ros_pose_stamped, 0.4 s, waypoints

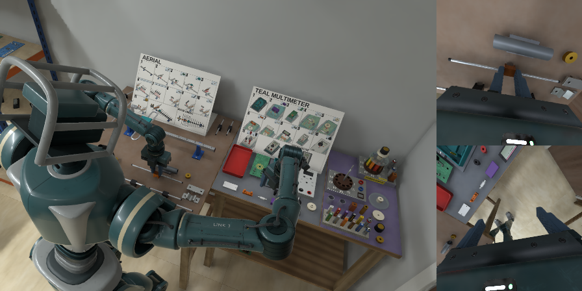R 459 -440 182, 0 0 -100, -39 -92 0, 110. L 389 38 40, 0 0 -100, 21 -98 0, 23. Base. Camera -242 -517 1056, 64 30 -71, 52 -85 11
right_pose: {position: {x: 0.4593, y: -0.4399, z: 0.1819}, orientation: {x: -0.980, y: 0.197, z: 0.002, w: 0.001}}
right_gripper: {position: 0.1100}
left_pose: {position: {x: 0.3888, y: 0.0375, z: 0.0398}, orientation: {x: -0.995, y: -0.103, z: 0.000, w: 0.001}}
left_gripper: {position: 0.0227}
base: {forward: 0.0000, left: 0.0000, turn_left: 0.000}

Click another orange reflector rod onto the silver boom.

right_pose: {position: {x: 0.4593, y: -0.4398, z: 0.1820}, orientation: {x: -0.980, y: 0.197, z: 0.002, w: 0.001}}
left_pose: {position: {x: 0.3992, y: 0.1419, z: 0.1120}, orientation: {x: -0.991, y: 0.134, z: -0.002, w: 0.002}}
left_gripper: {position: 0.0117}
